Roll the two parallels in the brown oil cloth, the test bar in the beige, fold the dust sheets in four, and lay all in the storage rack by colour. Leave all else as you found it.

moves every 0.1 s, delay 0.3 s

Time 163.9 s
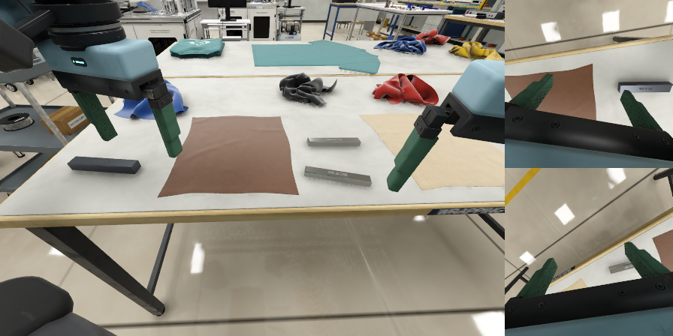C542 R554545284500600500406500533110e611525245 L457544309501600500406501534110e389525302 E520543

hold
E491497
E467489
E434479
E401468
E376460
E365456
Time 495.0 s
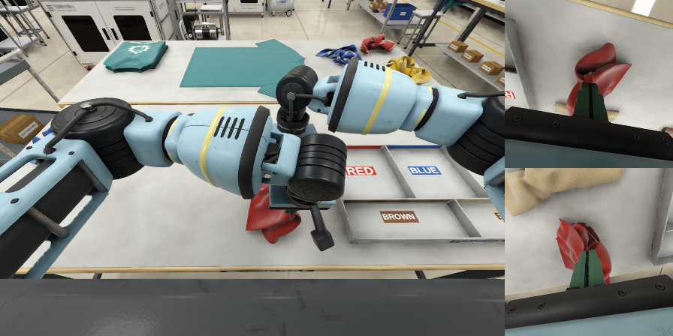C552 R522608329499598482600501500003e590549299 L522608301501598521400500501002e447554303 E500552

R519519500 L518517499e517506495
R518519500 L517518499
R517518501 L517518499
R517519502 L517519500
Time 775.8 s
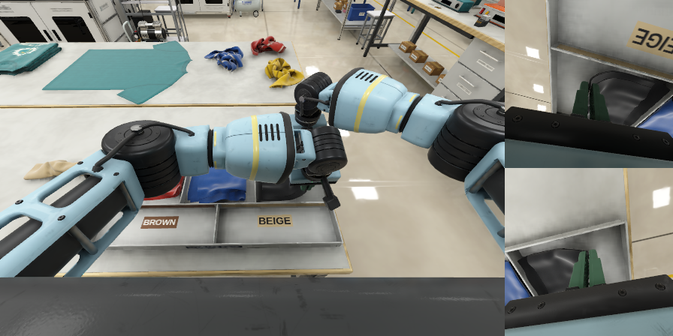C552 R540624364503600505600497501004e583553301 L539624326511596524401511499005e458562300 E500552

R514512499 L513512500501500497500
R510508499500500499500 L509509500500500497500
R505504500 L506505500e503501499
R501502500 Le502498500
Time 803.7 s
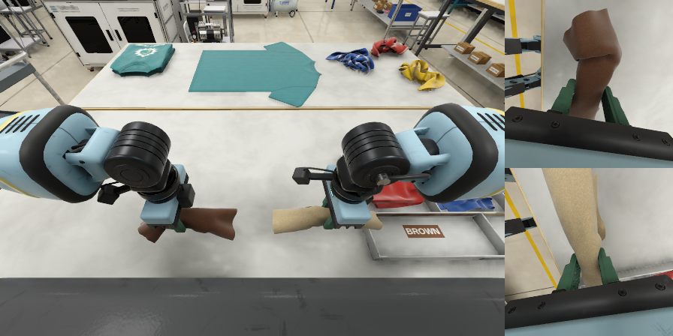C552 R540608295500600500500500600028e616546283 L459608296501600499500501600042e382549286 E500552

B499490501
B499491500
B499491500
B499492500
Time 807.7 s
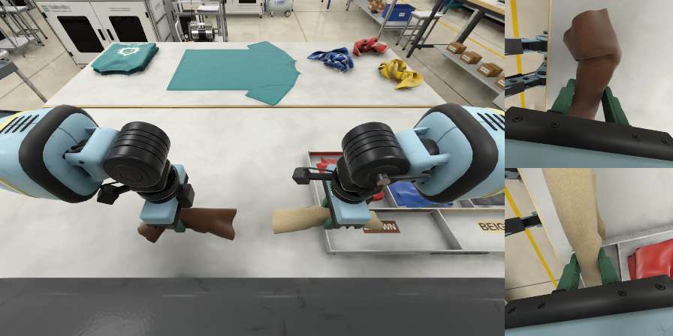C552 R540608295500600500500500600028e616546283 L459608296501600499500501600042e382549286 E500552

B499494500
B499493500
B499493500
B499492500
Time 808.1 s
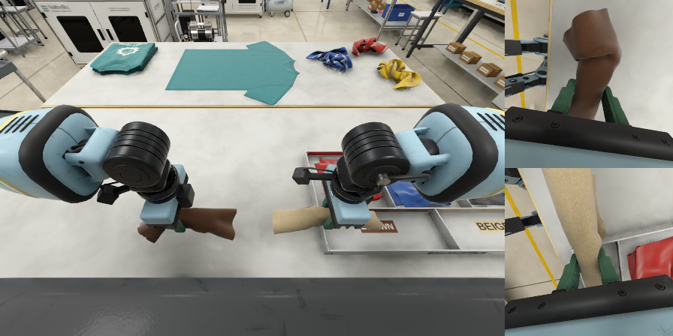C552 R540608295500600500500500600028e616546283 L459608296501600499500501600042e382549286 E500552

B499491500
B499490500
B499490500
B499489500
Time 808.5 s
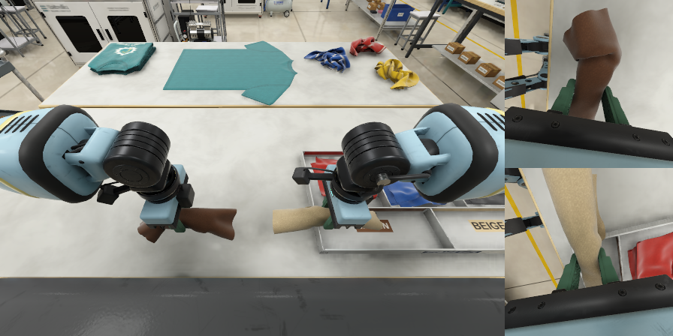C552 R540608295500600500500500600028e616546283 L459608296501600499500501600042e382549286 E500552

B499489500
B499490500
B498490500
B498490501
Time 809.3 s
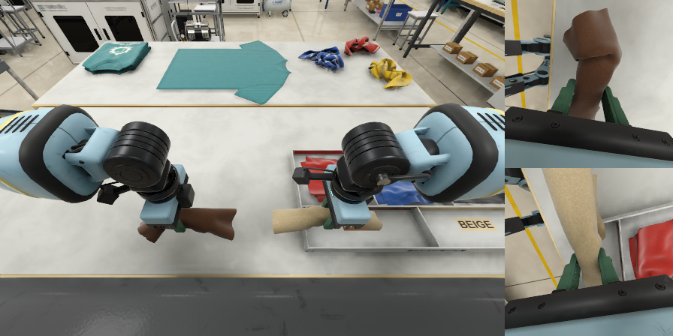C552 R540608295500600500500500600028e616546283 L459608296501600499500501600042e382549286 E500552

B500494500
B500495500
B500496500
B499497500
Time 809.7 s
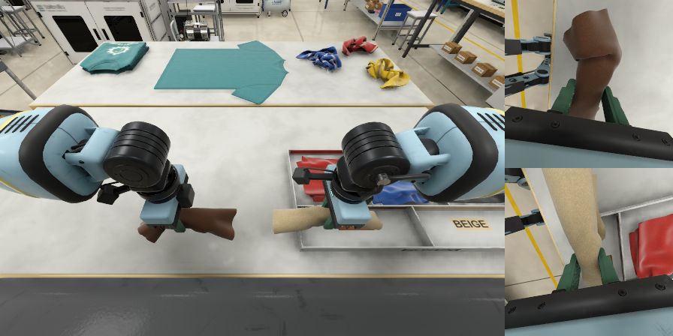C552 R540608295500600500500500600028e616546283 L459608296501600499500501600042e382549286 E500552

hold
hold
B500499500
B500498500
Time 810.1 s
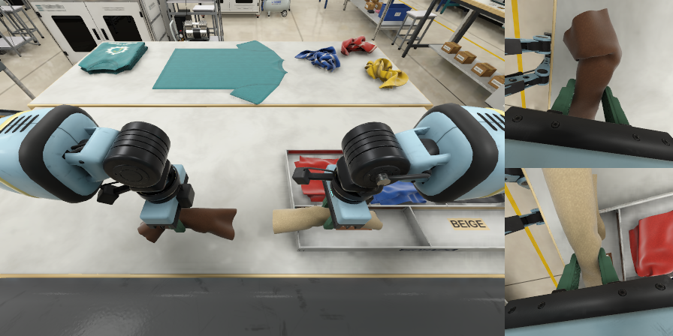C552 R540608295500600500500500600028e616546283 L459608296501600499500501600042e382549286 E500552

B500496500
B500495500
B499494500
B499493500
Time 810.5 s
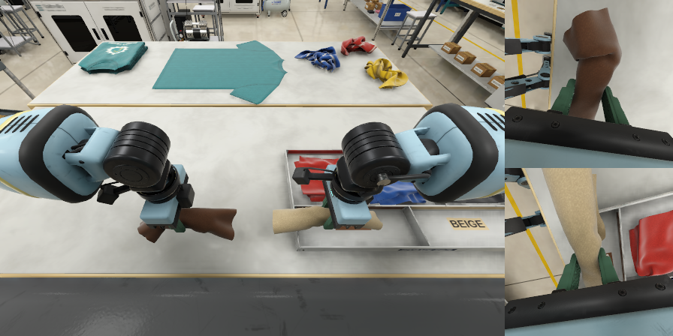C552 R540608295500600500500500600028e616546283 L459608296501600499500501600042e382549286 E500552

B499492500
B499491500
B499491500
B499490500
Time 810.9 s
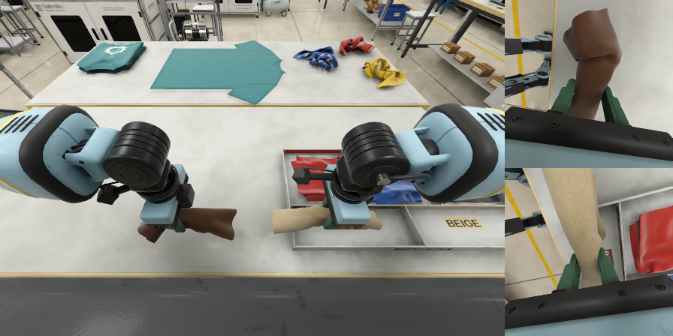C552 R540608295500600500500500600028e616546283 L459608296501600499500501600042e382549286 E500552

B499490500
B499490500
B499490500
B498490500
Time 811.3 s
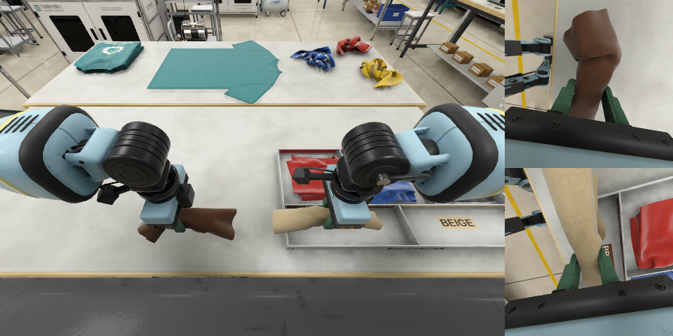C552 R540608295500600500500500600028e616546283 L459608296501600499500501600042e382549286 E500552

B498490500
B499490500
B499490501
B499491501
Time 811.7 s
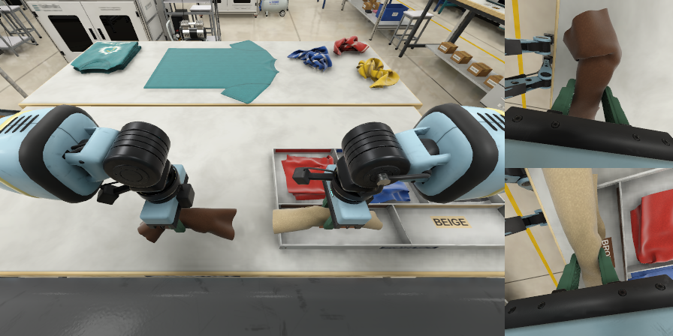C552 R540608295500600500500500600028e616546283 L459608296501600499500501600042e382549286 E500552

B499493500
B499494500
B500494500
B500495500
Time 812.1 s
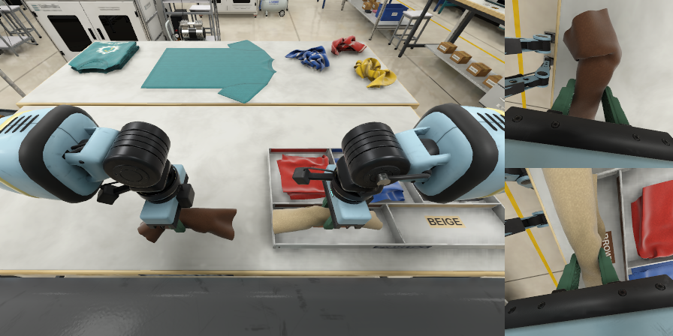C552 R540608295500600500500500600028e616546283 L459608296500600499500501600042e382549286 E500552

B500497500
B499498500
hold
hold
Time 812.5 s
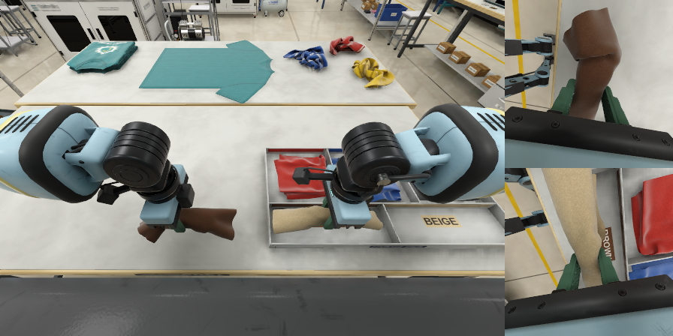C552 R540608295500600500500500600028e616546283 L459608296500600499500501600042e382549286 E500552

B500498500
B500497500
B500496500
B500495500
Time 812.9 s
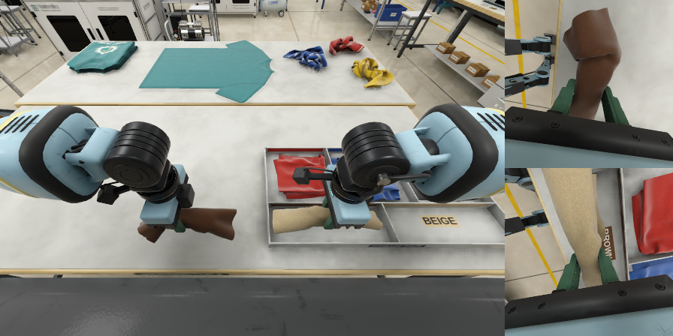C552 R540608295500600500500500600028e616546283 L459608296501600499500501600042e382549286 E500552

B499493500
B499492500
B499492500
B499491500
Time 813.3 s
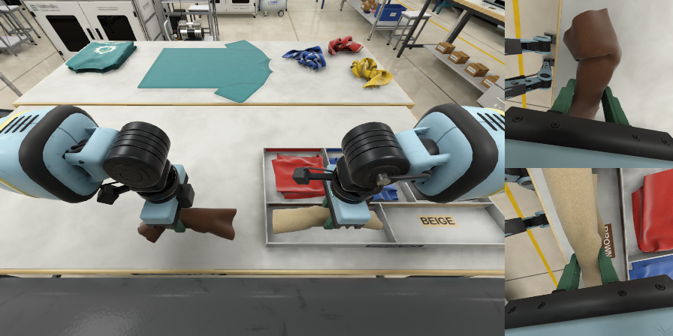C552 R540608295500600500500500600028e616546283 L459608296501600499500501600042e382549286 E500552

B499490500
B499490500
B499490500
B498490500
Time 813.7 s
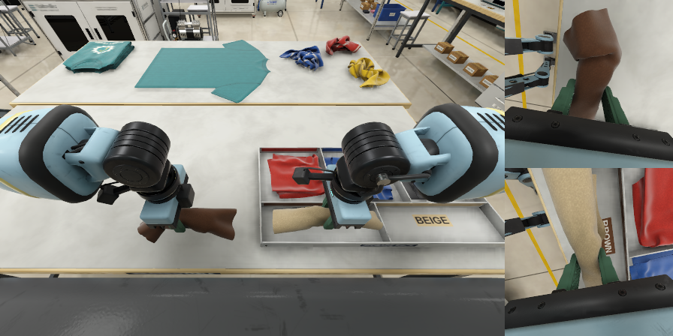C552 R540608295500600500500500600028e616546283 L459608296501600499500501600042e382549286 E500552

B498490500
B499490500
B499490500
B499490500
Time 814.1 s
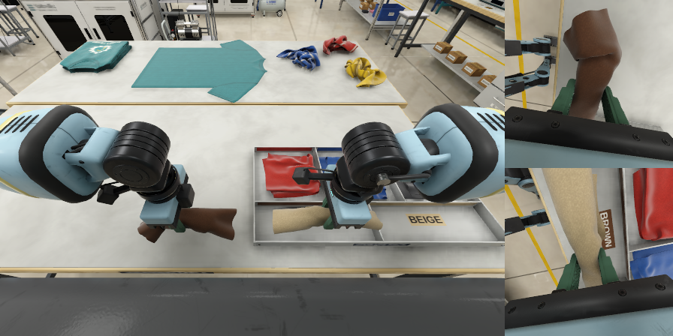C552 R540608295500600500500500600028e616546283 L459608296501600499500501600042e382549286 E500552

B499491501
B499492501
B499493500
B499494500
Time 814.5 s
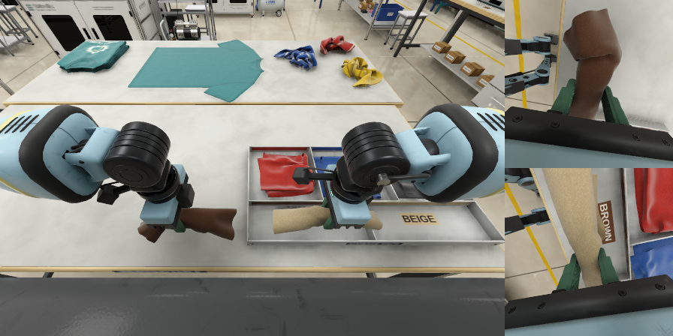C552 R540608295500600500500500600028e616546283 L459608296501600499500501600042e382549286 E500552

B500495500
B500496500
B500497500
hold
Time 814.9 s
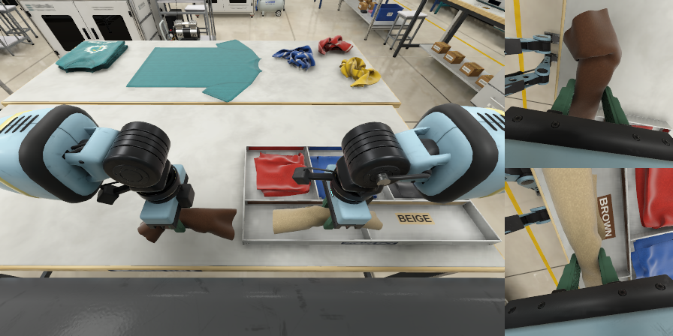C552 R540608295500600500500500600028e616546283 L459608296501600499500501600042e382549286 E500552

hold
B499499500
B499497500
B500496500
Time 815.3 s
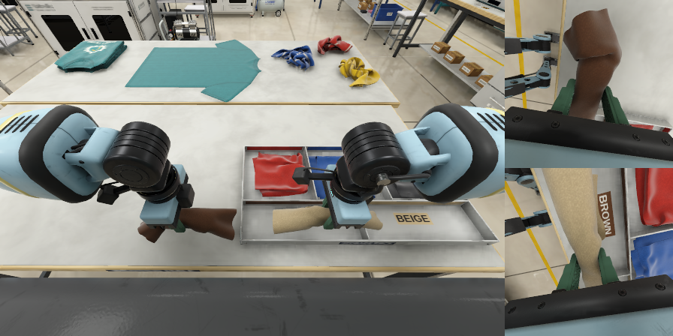C552 R540608295500600500500500600028e616546283 L459608296501600499500501600042e382549286 E500552

B500495500
B499494500
B499493500
B499492500
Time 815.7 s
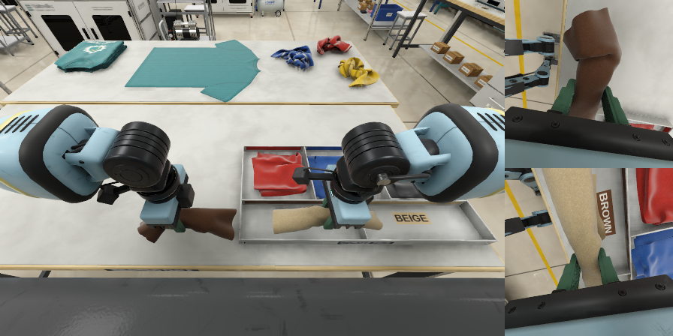C552 R540608295500600500500500600028e616546283 L459608296501600499500501600042e382549286 E500552

B499492500
B499491500
B499490500
B499490500
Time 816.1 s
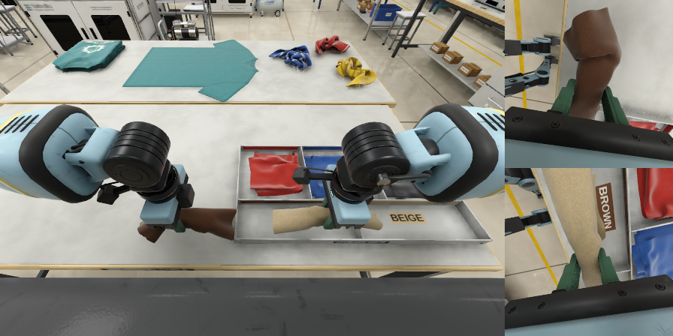C552 R540608295500600500500500600028e616546283 L459608296501600499500501600042e382549286 E500552

B499490500
B499490500
B499489500
B498490500
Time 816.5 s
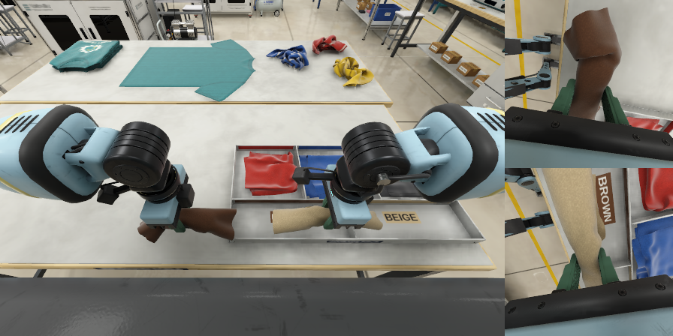C552 R540608295500600500500500600028e616546283 L459608296501600499500501600042e382549286 E500552

B498490500
B499491500
B499492500
B499492500
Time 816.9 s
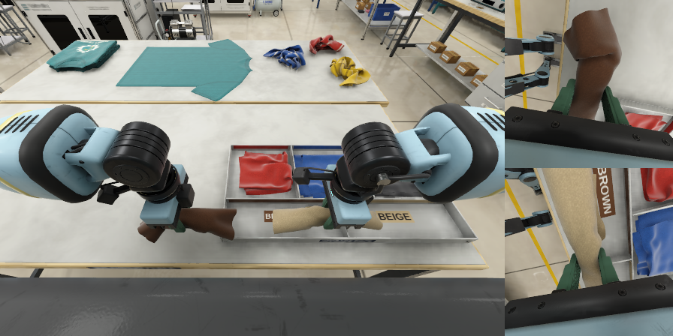C552 R540608295500600500500500600028e616546283 L459608296501600499500501600042e382549286 E500552

B499493500
B500494500
B500496500
B500497501
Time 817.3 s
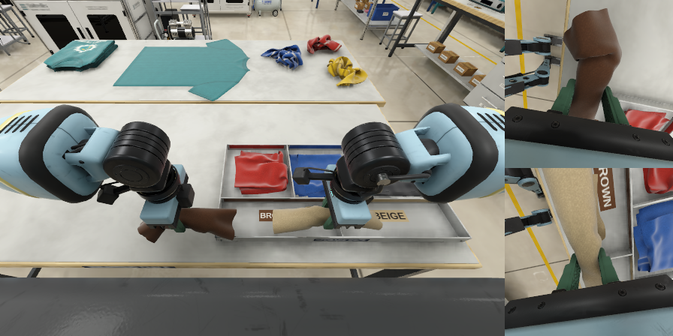C552 R540608295500600500500500600028e616546283 L459608296501600499500501600042e382549286 E500552

B500498501
hold
B499499499
B499498499
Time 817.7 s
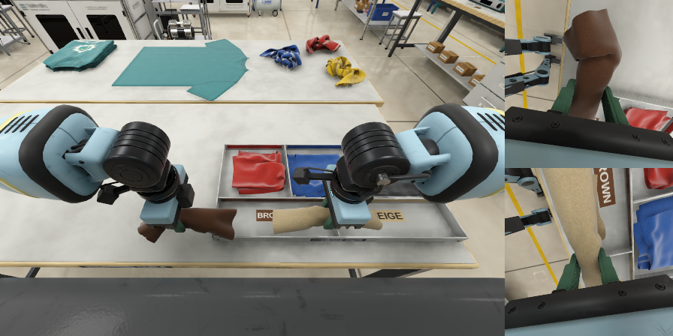C552 R540608295500600500500500600028e616546283 L459608296501600499500501600042e382549286 E500552

B500497500
B500496501
B499495500
B499493500
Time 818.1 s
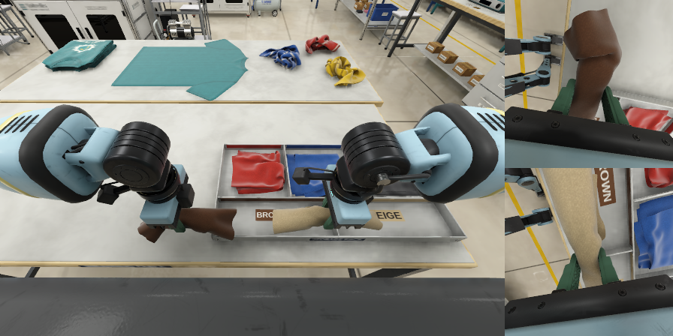C552 R540608295500600500500500600028e616546283 L459608296501600499500501600042e382549286 E500552

B499492500
B499492500
B499491500
B499491500
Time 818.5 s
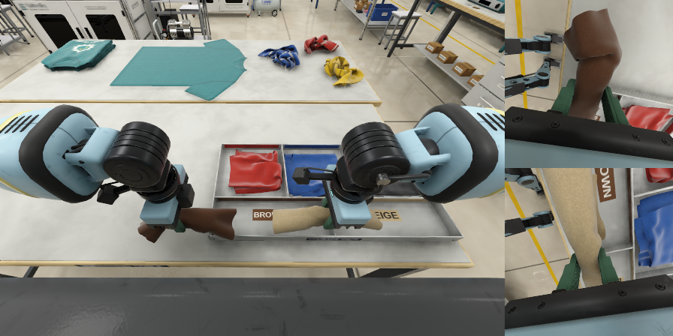C552 R540608295500600500500500600028e616546283 L459608296501600499500501600042e382549286 E500552

B499490500
B499490500
B499490500
B499490500
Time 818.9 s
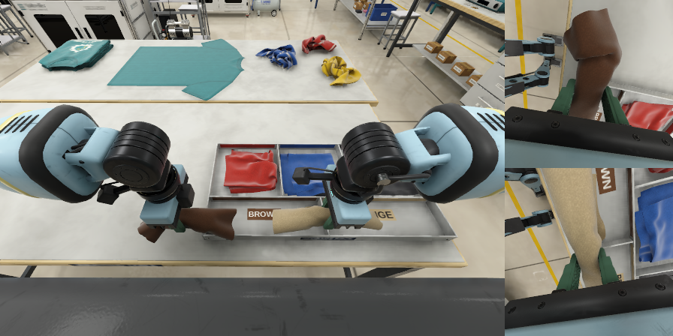C552 R540608295500600500500500600028e616546283 L459608296501600499500501600042e382549286 E500552

B499489500
B499490500
B499491500
B499491501
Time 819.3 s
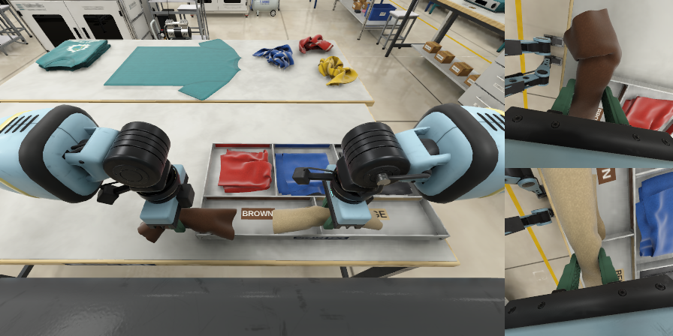C552 R540608295500600500500500600028e616546283 L459608296501600499500501600042e382549286 E500552

B499492501
B499493500
B499494500
B499495500
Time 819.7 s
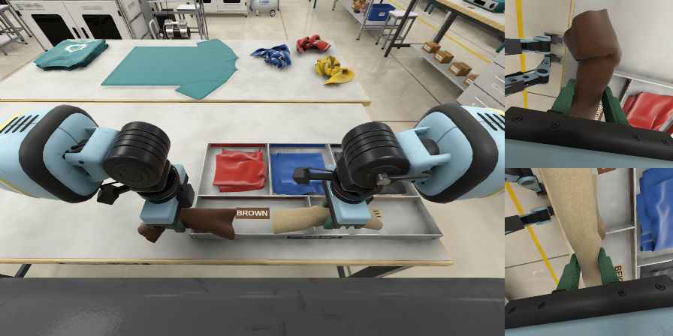C552 R540608295500600500500500600028e616546283 L459608296501600499500501600042e382549286 E500552

B499496500
B500497500
hold
B500499500
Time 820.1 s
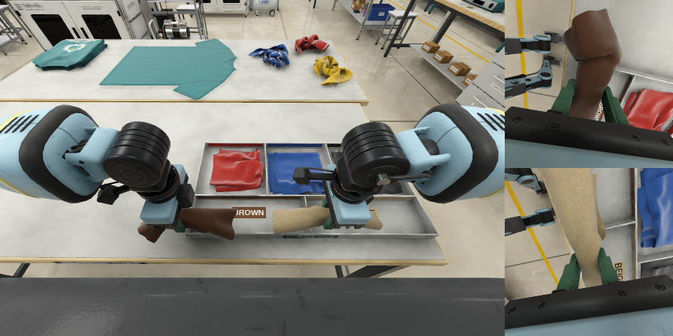C552 R540608295500600500500500600028e616546283 L459608296501600499500501600042e382549286 E500552

B499498500
B499497500
B500495500
B500494500
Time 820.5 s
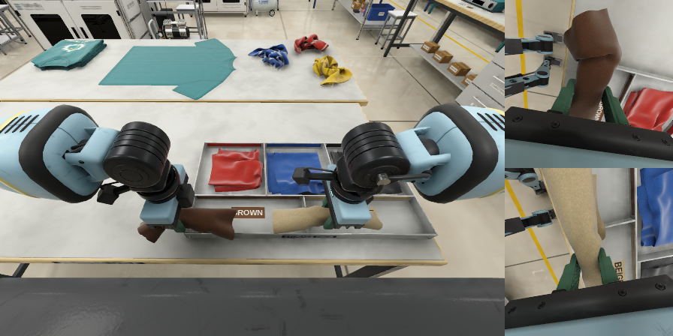C552 R540608295500600500500500600028e616546283 L459608296501600499500501600042e382549286 E500552

B499492500
B499490500
B498489500
B498488500
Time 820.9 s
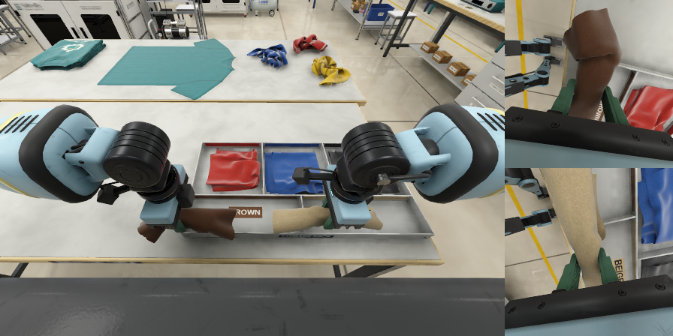C552 R540608295500600500500500600028e616546283 L459608296501600499500501600042e382549286 E500552

B498487500
B499486500
B499485500
B498484500
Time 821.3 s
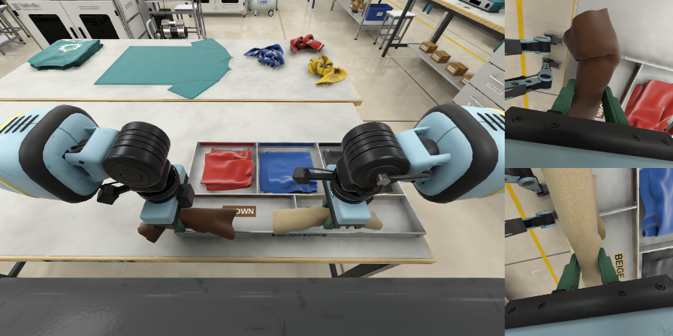C552 R540608295500600500500500600028e615546283 L459608296501600499500501600042e381549286 E500552

B498484500
B498483500
B498483501
B498483501
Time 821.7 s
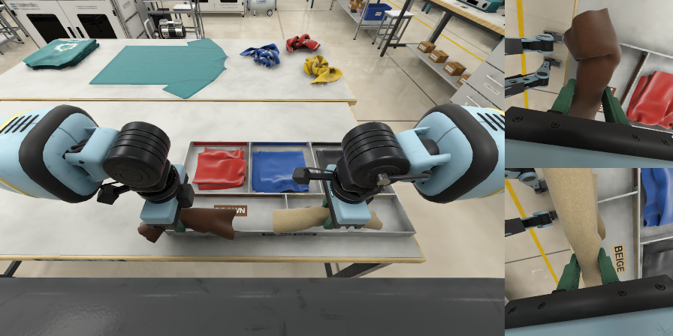C552 R540608295500600500500500600028e616546283 L459608296501600499500501600042e382549286 E500552

B498483500
B498484500
B498484500
B498484500
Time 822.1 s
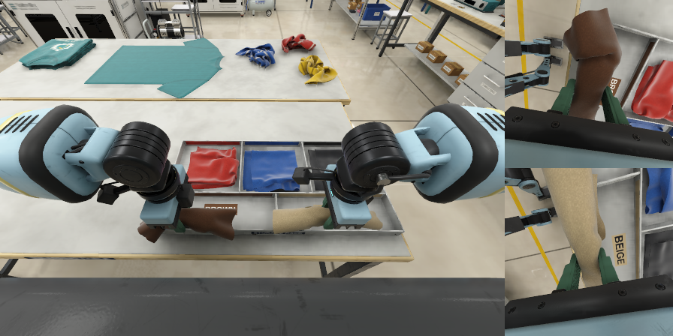C552 R540608295500600500500500600028e616546283 L459608296501600499500501600042e382549286 E500552

B498485500
B498487500
B499488500
B499488500
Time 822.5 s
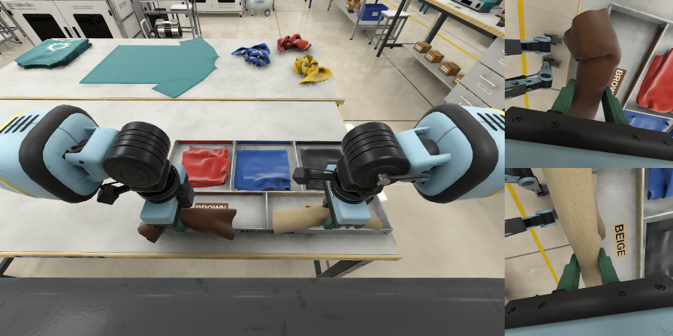C552 R540608295500600500500500600028e616546283 L459608296501600499500501600042e382549286 E500552

B499489500
B499491500
B499493500
B499495500
